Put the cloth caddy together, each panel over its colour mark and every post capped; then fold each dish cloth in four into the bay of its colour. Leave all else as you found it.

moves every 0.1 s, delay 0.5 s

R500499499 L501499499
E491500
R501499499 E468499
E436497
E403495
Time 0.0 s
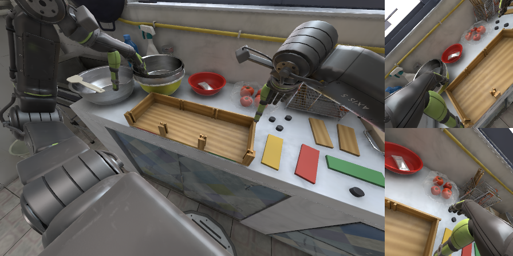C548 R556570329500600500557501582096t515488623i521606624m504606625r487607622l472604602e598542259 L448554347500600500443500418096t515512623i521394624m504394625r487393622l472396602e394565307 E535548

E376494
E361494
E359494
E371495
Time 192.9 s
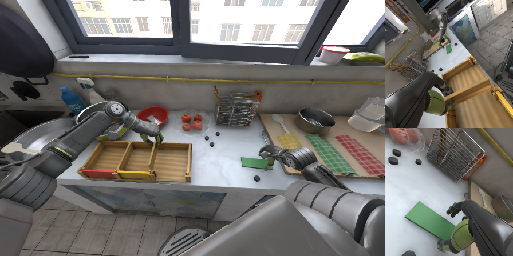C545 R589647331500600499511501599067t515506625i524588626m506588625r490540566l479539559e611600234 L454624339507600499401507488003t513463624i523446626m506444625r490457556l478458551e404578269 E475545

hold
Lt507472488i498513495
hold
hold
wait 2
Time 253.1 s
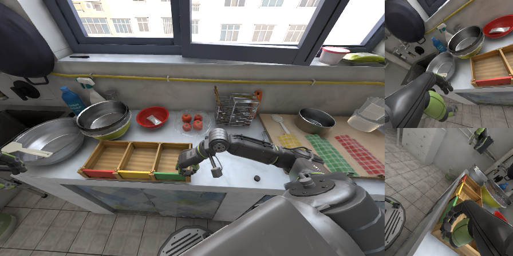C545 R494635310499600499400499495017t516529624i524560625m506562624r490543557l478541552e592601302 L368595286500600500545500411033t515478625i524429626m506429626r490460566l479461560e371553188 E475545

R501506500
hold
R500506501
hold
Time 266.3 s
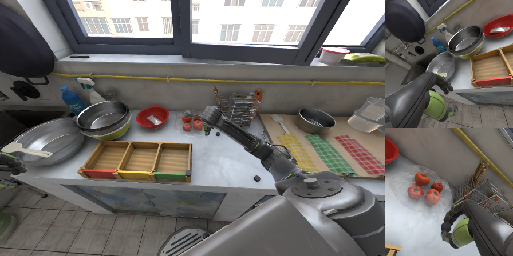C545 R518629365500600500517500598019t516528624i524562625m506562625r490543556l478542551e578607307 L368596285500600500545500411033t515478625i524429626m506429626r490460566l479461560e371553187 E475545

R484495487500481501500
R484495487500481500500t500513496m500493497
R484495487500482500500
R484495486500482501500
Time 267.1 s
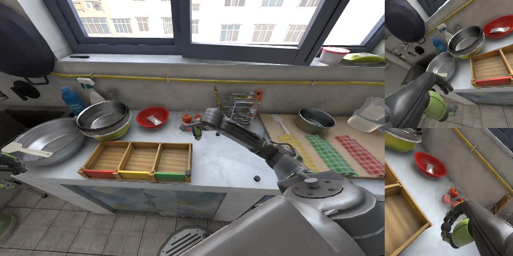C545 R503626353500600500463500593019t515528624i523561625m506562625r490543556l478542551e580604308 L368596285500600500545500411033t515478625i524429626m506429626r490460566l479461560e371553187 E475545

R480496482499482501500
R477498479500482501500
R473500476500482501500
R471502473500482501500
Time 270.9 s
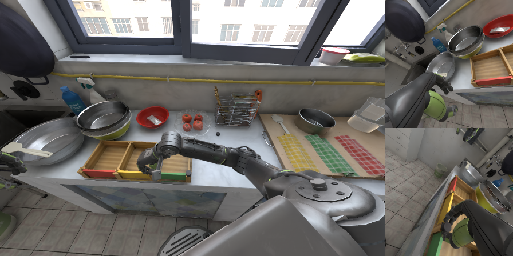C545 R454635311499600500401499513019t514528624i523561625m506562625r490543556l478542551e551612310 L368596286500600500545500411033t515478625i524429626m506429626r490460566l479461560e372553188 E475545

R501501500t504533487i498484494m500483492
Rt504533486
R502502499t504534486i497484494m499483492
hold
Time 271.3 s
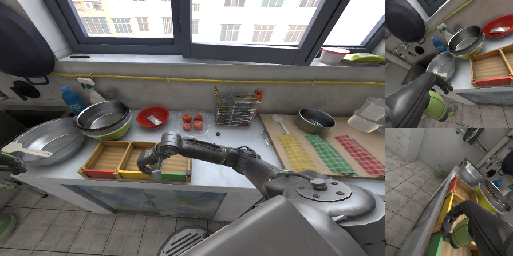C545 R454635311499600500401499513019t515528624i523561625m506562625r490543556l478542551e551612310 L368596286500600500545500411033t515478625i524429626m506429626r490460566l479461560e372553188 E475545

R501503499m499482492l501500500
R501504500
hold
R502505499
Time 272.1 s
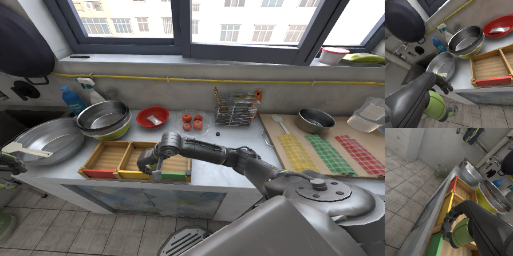C545 R454636311498600500401498513017t515529624i523560625m507561625r490543556l478542551e551613310 L368596286500600500545500411033t515478625i524429626m506429626r490460566l479461560e371553188 E475545

hold
R501503499t502527490i498488496m499486494l500500499
R501502499t501520494i499492498m499490496
R501500499t501515496i500494498m499492497
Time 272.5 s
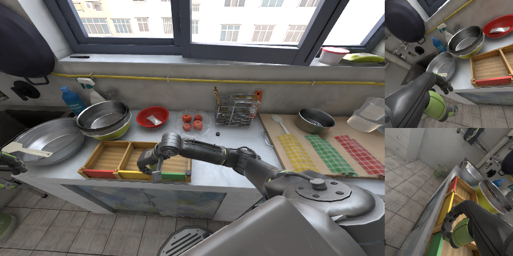C545 R454636311498600500401498513017t515529624i523560625m507561625r490543556l478542551e551613309 L368596286500600500545500411033t515478625i524429626m506429626r490460566l479461560e371553188 E475545

R501499499t500512497i500496499m499494498
Rt500510498i499497499m500495498
Rt500508498i499498499m500496498l500500501
Rt500507499i499499500m500496499
R501499499t500506499m500497499r500499501l501499502
R501498499r500499502l501499502
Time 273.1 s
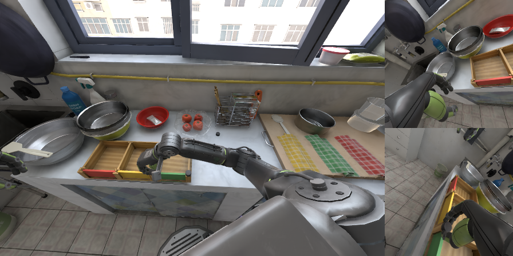C545 R454636311499600500401499513019t515527624i524560625m506561625r490543556l478542550e551613309 L368596286500600500545500411033t515478625i524429626m506429626r490460566l479461560e372553188 E475545

R501497500t500505499r500499503l501499502
R502497500r500499503l500499502
R502496500i500499499m500497499
R502496499t500505499r500499502l500500502
R501495500t500504499i500498499
R501495500
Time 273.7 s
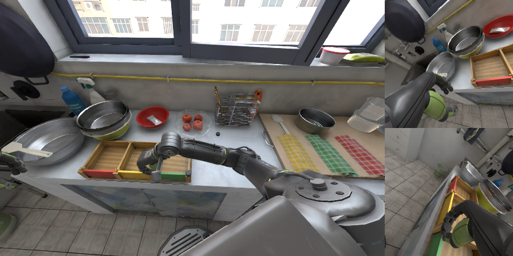C545 R454636311499600500401499513020t515527625i523561626m506562626r490542558l479541553e551613309 L368596285500600500545500411033t515478625i524429626m506429626r490460566l479461560e372553188 E475545

R501495499
Rr500500501
Rl501500501
hold
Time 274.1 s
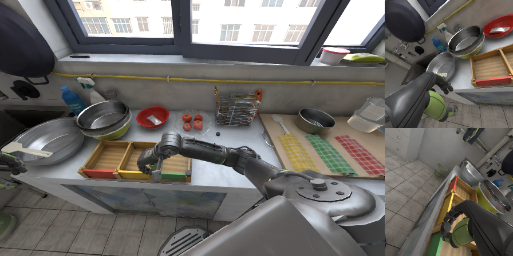C545 R454635311499600500401499513021t515527625i524562625m506563626r490541561l478540555e551612310 L369596285500600500545500411033t515478625i524429626m506429626r490460566l479461560e372553187 E475545

Rt501503499
Rt501505499m500496498
R501499500t501507499i500497500m500495498
R501497500t501505499i500498500m500496499r500500499
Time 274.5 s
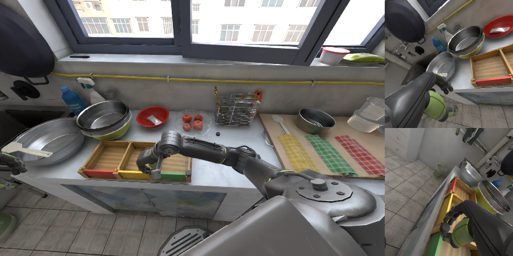C545 R454634311499600500401499513019t515528624i524561625m507562626r490541562l479540556e550612310 L368596285500600500545500411033t515478625i524429626m506429626r490460566l479461560e372553188 E475545

R502494500t500501500i500499500m500499500r500500499
R504492501500502500500t500498500i500501500m500502501r500500501
R510491506500505500500t500495500i500504500m500504500r500500501
R517490513500508500500t500493500i500508500m500508500r500500502l500499501
R524490519500512500500t500492500i500512500m500511499r500500502l500500502
R529491523500516499500l500500502
R532492526500518499500r500500502l500500502
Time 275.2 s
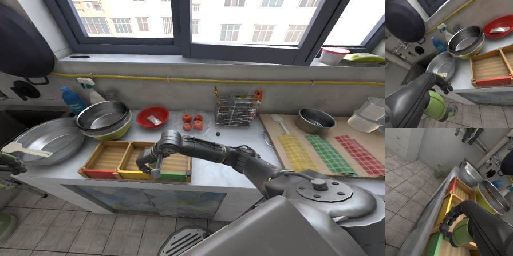C545 R455632311499600500401499514016t515530624i524560625m507561626r490541562l479540556e550611311 L368596286500600500545500411033t515478625i524429626m506429626r490460566l479461560e372553188 E475545

R533492528500518500500
R533492528500518500500l500499501
R534492528500518499500
R535492528500518499500
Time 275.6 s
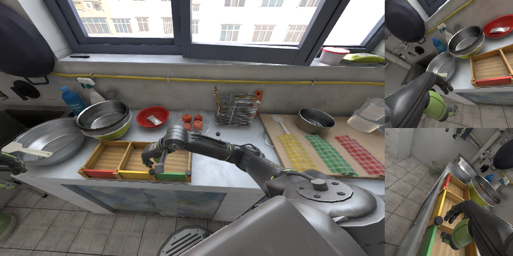C545 R462629318499600500404499527033t515522624i524570625m507571625r490541564l479540558e558610311 L369596286500600500545500411033t515478625i524429626m506429626r490460566l479461560e372553188 E475545

R535492528500518500500
R532494526500518500500
R530496523500519499500
R527498519500519499500
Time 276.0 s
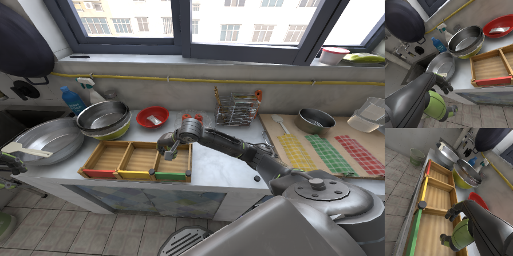C545 R476626330499600500415499552038t515520624i524573625m507573625r490541565l479539559e568608311 L368596286500600500545500411033t515478625i524429626m506429626r490460566l479461560e371553188 E475545

R524500517500518500500
R521502515500518500500
R520504514500518500500
R520505514500518500500
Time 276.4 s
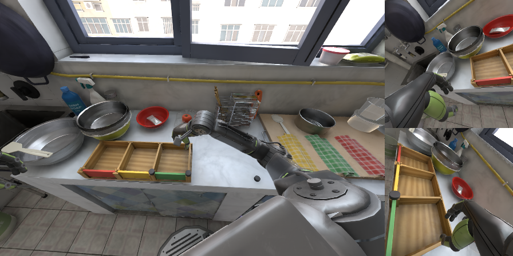C545 R489623342500600500432500573038t515520624i524573625m507573625r490541565l479539560e576605309 L368596285500600500545500411033t515478625i524429626m506429626r490460566l479461560e371553187 E475545

R520505513500518499500
R519504514501518499500
R519504515501518500500
R519504514500518500500e500500500
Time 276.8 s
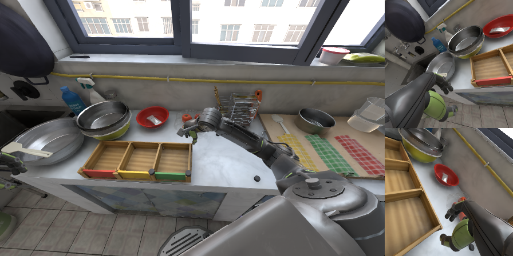C545 R499624349500600499455500589038t515520624i524573625m507573625r490541565l479539560e579605308 L368596285500600500545500411033t515478625i524429626m506429626r490460566l479461560e371553187 E475545

R520505513500518500500e500499501
R520505514500519500500
R520505513500519500500
R520504513500518499500
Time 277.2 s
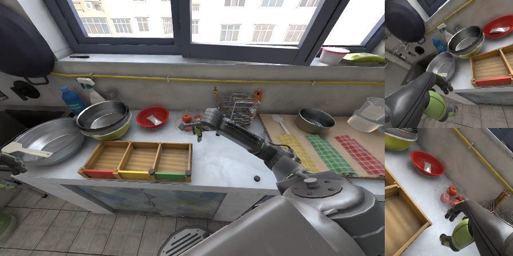C545 R508626356500600500484500599038t515520624i524573625m507573625r490541565l479539560e579606306 L368596285500600500545500411033t515478625i524429626m506429626r490460566l479461560e371553187 E475545

R520505514500518499500
R519504514501518500500
R520504513501518500500
R521503513500518500500
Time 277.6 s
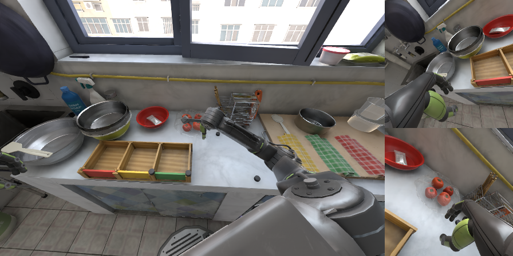C545 R515628362499600499508501600038t515520624i524573625m507573625r490541565l479539560e579606306 L368596285500600500545500411033t515478625i524429626m506429626r490460566l479461560e371553187 E475545

R521503513500518500500
R519503514500518500500
R518504514500517500500
R516506513500516499500
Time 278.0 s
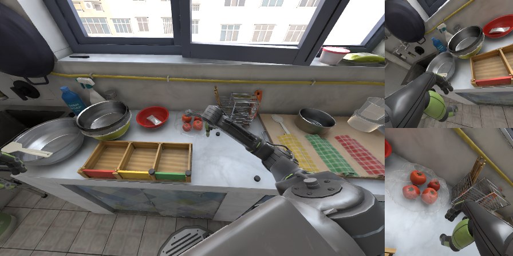C545 R523631368499600500535500594038t515520624i524573625m507573625r490541565l479539560e577607307 L368596285500600500545500411033t515478625i524429626m506429626r490460566l479461560e371553187 E475545

R514510512501514499500
R510512511501511500500
R508514509501509500500
R506515508501508499500
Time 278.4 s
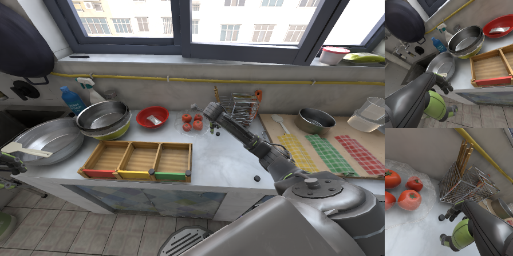C545 R532633374499600500558501581038t515520624i524573625m507573625r490541565l479539560e574607308 L368596285500600500545500411033t515478625i524429626m506429626r490460566l479461560e371553187 E475545

R505517508500507499500
R504516507500506500500e494500502
R504514505501505500500
R503509504501503500500
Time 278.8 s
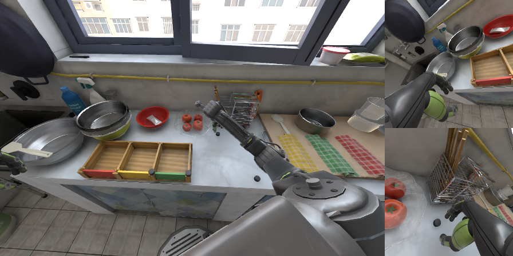C545 R537637380500600500573500568038t515520624i524573625m507573625r490541565l479539560e571608309 L368596285500600500545500411033t515478625i524429626m506429626r490460566l479461560e371553187 E475545

R501505502500502500500
hold
hold
hold
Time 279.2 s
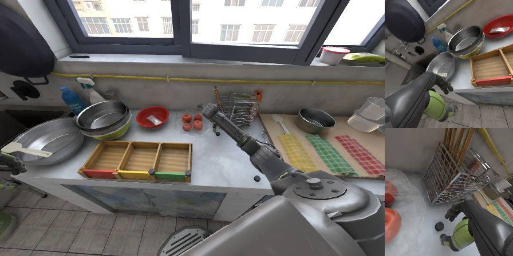C545 R539645383501600500580500560038t515520624i524573625m507573625r490541565l479539560e568609309 L368596285500600500545500411033t515478625i524429626m506429626r490460566l479461560e371553187 E475545

R502501499
R502504500
R502506500
R501507500
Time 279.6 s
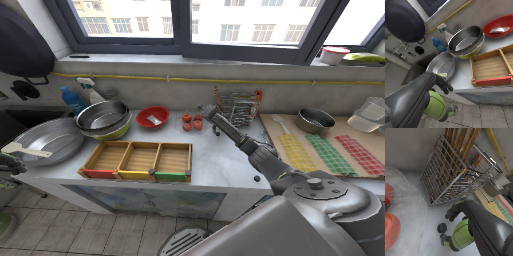C545 R539647384501600500581499558038t515520624i524573625m507573625r490541565l479539560e567609310 L368596285500600500545500411033t515478625i524429626m506429626r490460566l479461560e371553187 E475545

R501507500
R501506500
R500505500t500505500i500497500m499498500l500500499
R500504499t500500501i500499500m500501500l501500500
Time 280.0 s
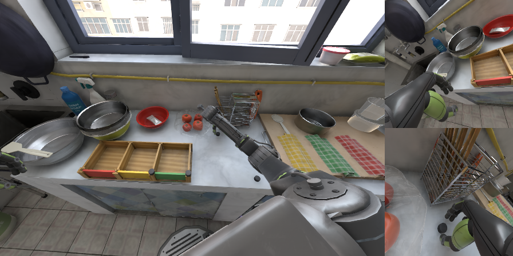C545 R539649384501600500581499558038t515520624i524573625m507573625r490541565l479539560e567609309 L368596285500600500545500411033t515478625i524429626m506429626r490460566l479461560e371553187 E475545

R500503499t500504500i500498500m500498500
R501502499t500499500i500502500m500500501
Rt500499500
hold
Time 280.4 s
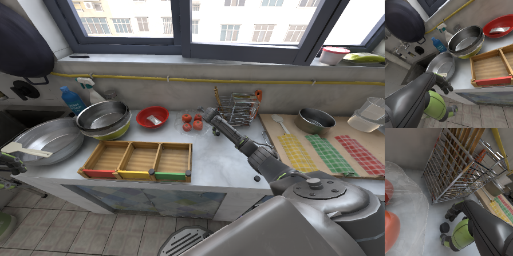C545 R539652384501600500581499558037t515521624i524572625m507573625r490541565l478539559e566610309 L368596285500600500545500411033t515478625i524429626m506429626r490460566l479461560e371553187 E475545

hold
Rt500505500i500495500m500494499
hold
Rt500505500i500495500m500494500
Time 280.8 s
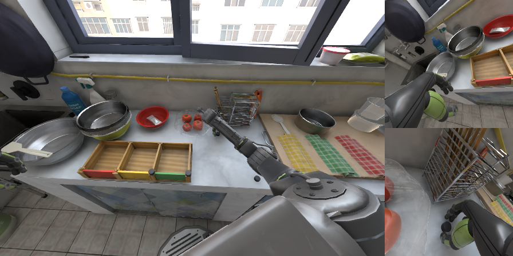C545 R539653384501600500581499558036t515522624i524573625m506573626r490541566l479539559e566610308 L368596285500600500545500411033t515478625i524429626m506429626r490460566l479461560e371553187 E475545

Rt500505500i500495500m500495500
Rt500504500i500495500m500495500
Rt500505500i500495500m500495500
Rt500499500i500495500m500500499
Rt500503499i500499500m500498499
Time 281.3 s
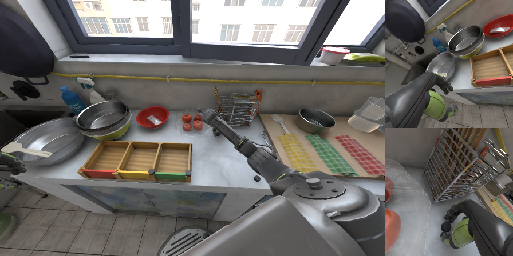C545 R539653384501600500581499558026t515527624i524567625m506566625r490541566l479539559e566610308 L368596285500600500545500411033t515478625i524429626m506429626r490460566l479461560e371553187 E475545

Rt501509498i499497499m500496498r500500499l500500499
Rt501515496i499496498m500493498r500500497l500500497
Rt501512497m500495498
Rr500500497l501500497
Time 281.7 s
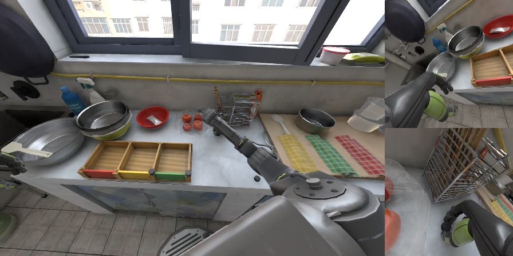C545 R539653384501600500581499558021t515528625i524563626m506564626r490541566l479539559e566610309 L368596285500600500545500411033t515478625i524429626m506429626r490460566l479461560e371553187 E475545

Rt500510497m500494498r499500497l501501497
hold
Rr500500497l500500498
Rl500500498
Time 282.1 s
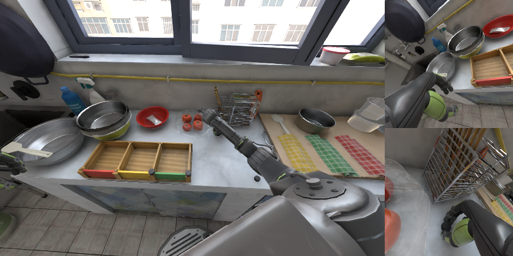C545 R539653384501600500581499558019t515529624i524563625m506564625r491541563l479539557e566610308 L368596285500600500545500411033t515478625i524429626m506429626r490460566l479461560e371553187 E475545

R501498499r500501497l500500498
R501497499
R501495499
R501493500r500501499l500501499
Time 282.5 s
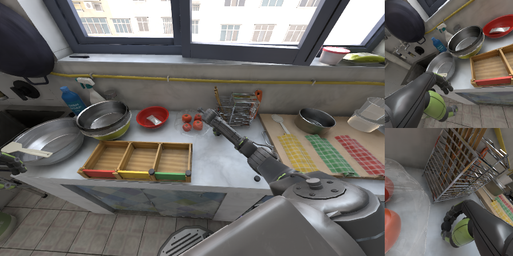C545 R539653384501600500581499558020t515529624i524563625m507564625r490541560l479540554e566610308 L368596285500600500545500411033t515478625i524429626m506429626r490460566l479461560e371553187 E475545

R501491500
R500489498500499500500
R498485496500496500500r499501499l500501499
R497481494500492500500
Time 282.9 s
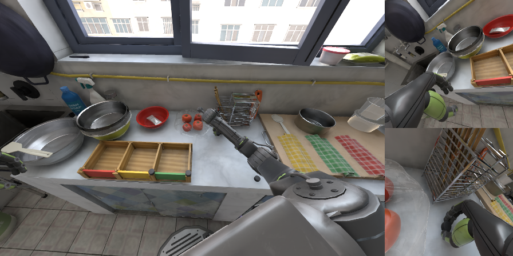C545 R539652384501600500581499558020t515529624i524563625m507564625r490541557l479540552e566610308 L368596285500600500545500411033t515478625i524429626m506429626r490460566l479461560e371553187 E475545

R495477491500488500500
R493473488500485501500
R491472487499483501500
R489473487499482501500t501512497i499495499e515491501
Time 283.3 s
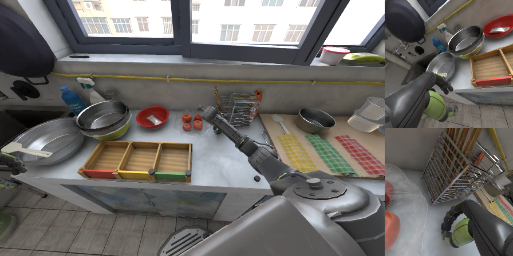C545 R539646383501600500579499562020t515529624i524563625m507564625r490542556l478541551e567609309 L368596285500600500545500411033t515478625i524429626m506429626r490460566l479461560e371553187 E475545

R486478487500482500500t501513497i499494499m499493498
R485483487500482500500t501514496i499494498m499493497
R482488486499481500500i499493498m499492497
R481492487499482501500
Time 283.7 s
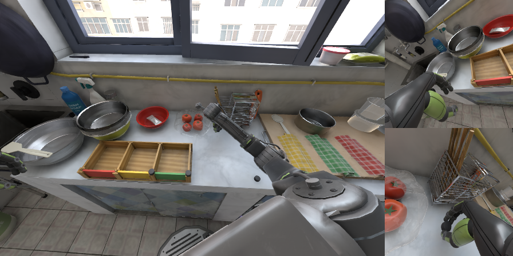C545 R536637379500600500565500576020t515529624i524563625m507564625r490543556l478542551e573608308 L368596285500600500545500411033t515478625i524429626m506429626r490460566l479461560e371553187 E475545

R480495486500482501500
R481496486500482500500
R481496486500482500500
R481496487500482501500
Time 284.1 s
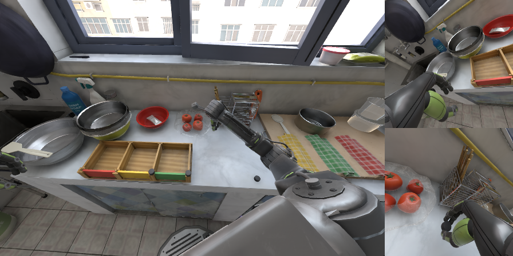C545 R529629374500600500542500591019t515529624i524563625m506563625r490543556l478542551e578605308 L368596285500600500545500411033t515478625i524429626m506429626r490460566l479461560e371553187 E475545

R481495487500482501500
R480495487500482500500
R480495486500482500500
R480495486500482500500
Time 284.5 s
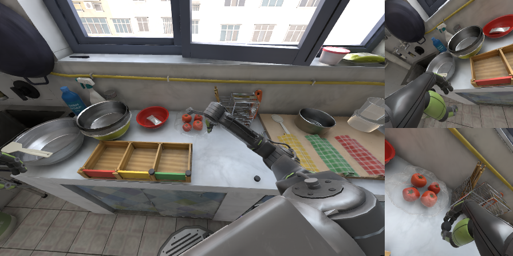C545 R520628368500600500516500599019t515530624i524563625m506563625r490543556l478542551e579605307 L368596285500600500545500411033t515478625i524429626m506429626r490460566l479461560e371553187 E475545

R481495487500482500500
R480495487500482501500
R481496487499482501500e500496504
R481496487499482501500
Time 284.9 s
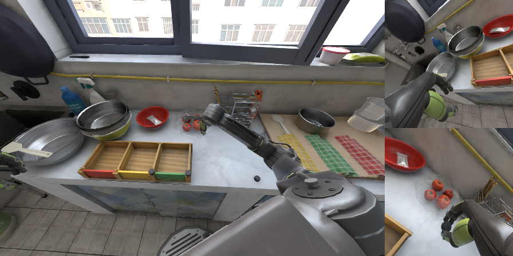C545 R511626362500600500489500599019t515530624i524563625m506563625r490543556l478542551e579605307 L368596285500600500545500411033t515478625i524429626m506429626r490460566l479461560e371553187 E475545

R481495487500482500500
R480495486500482500500
R478495486500482501500
R475497486500483501500
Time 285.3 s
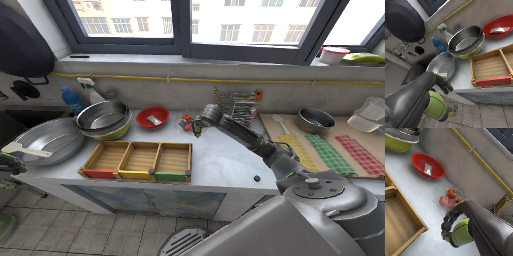C545 R501624356500600499460501592019t515530624i524563625m506563625r490543556l478542551e578604309 L368596285500600500545500411033t515478625i524429626m506429626r490460566l479461560e371553187 E475545

R472499484500485500500
R469499483500487500500
R466500482500489501500
R463501482500490501500
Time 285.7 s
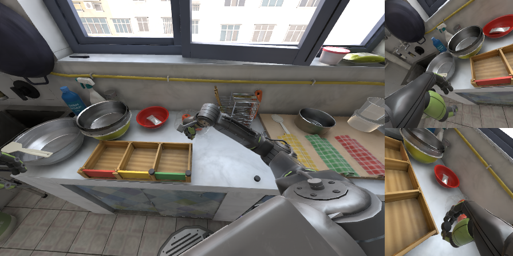C545 R493623351500600500439500580019t515530624i524563625m506563625r490543556l478542551e576603311 L368596285500600500545500411033t515478625i524429626m506429626r490460566l479461560e371553187 E475545

R462502482500489501500
R462502483500489501500
R462502482500490501500
R462501482500490501500
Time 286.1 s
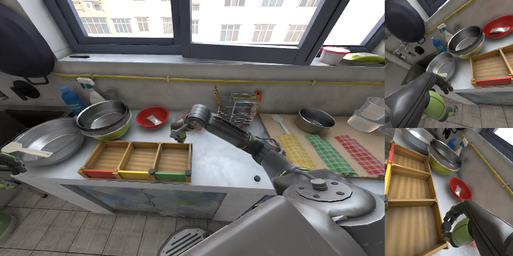C545 R480623344500600500425500566019t515530624i524563625m506563625r490543556l478542551e566605313 L368596285500600500545500411033t515478625i524429626m506429626r490460566l479461560e371553187 E475545

R462502483501489500500t500514496
R462502483501489501500
R462502483500489501500
R463502483500490501500
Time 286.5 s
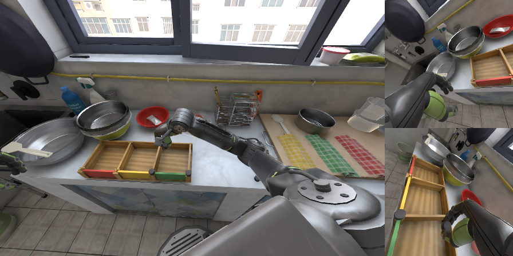C545 R460624335500600499414500551019t515530624i524563625m506563625r490543556l478542551e553607315 L368596285500600500545500411033t515478625i524429626m506429626r490460566l479461560e372553187 E475545

R463500482500490501500
R464499481500489501500
R463500481500489501500
R464500482500490501500
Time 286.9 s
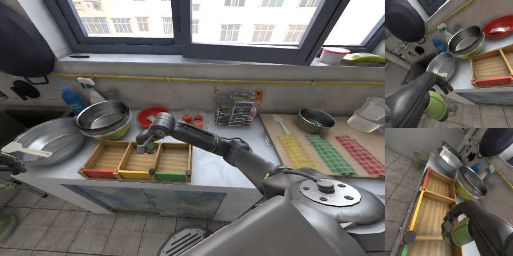C545 R446625329500600500408500538019t515530624i524563625m506563625r490543556l478542551e539606315 L368596285500600500545500411033t515478625i524429626m506429626r490460566l479461560e372553187 E475545

R469502484501492501500
R475503486501494501500
R482506489500496500500
R487506492e490493499
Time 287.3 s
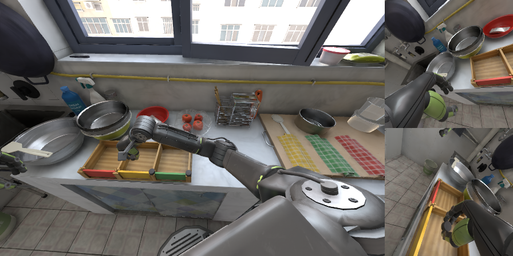C545 R427626320499600499402499521019t515530624i524563625m506563625r490543556l478542551e525604313 L369596285500600500545500411033t515478625i524429626m506429626r490460566l479461560e372553188 E475545

R492506493e495493502
R496505494500500501500e498495502
R498504495e499496502
R500502497e499496503
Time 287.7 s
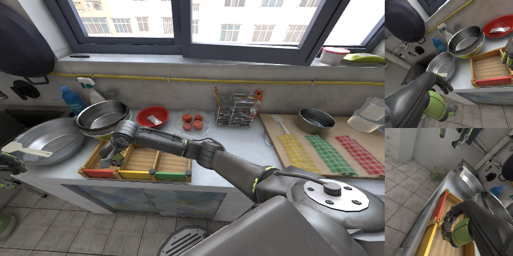C545 R417628315499600500401499513019t515530624i524563625m506563625r490543556l478542551e515602310 L369596286500600500545500411033t515478625i524429626m506429626r490460566l479461560e372553188 E475545

Re499498502
Rt500513496i498492497m501493497
hold
hold
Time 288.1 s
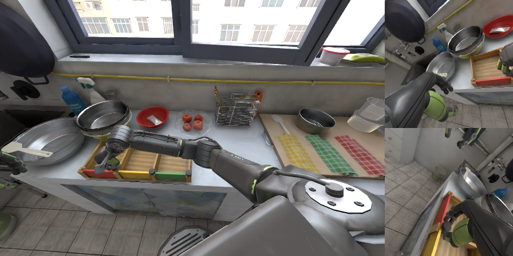C545 R414631312499600500401499513019t515530624i524563625m506563625r490543556l478542551e514599311 L369596286500600500545500411033t515478625i524429626m506429626r490460566l479461560e372553188 E475545

R501501500t501514496i499494498m500494498
R501502500t500510498i499497499m500496499
R501504500
R502504500i499496499
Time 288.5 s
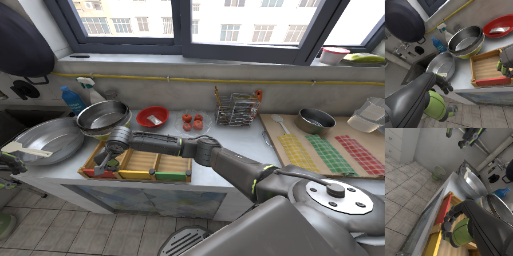C545 R414631312499600500401499513019t514529624i524562625m506563625r490543556l478542551e514599311 L369596286500600500545500411033t515478625i524429626m506429626r490460566l479461560e372553188 E475545

R502504500t501510497
R501503500
R501502500
R501502499
